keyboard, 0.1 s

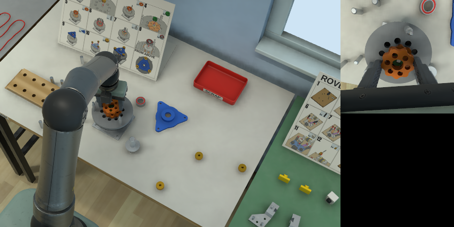R -150 1372 856, 0 100 0, 99 0 -17, 58. Base. Camera 2303, 3 86 52, 100 -3 0

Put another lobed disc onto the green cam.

> f1 i3 x10
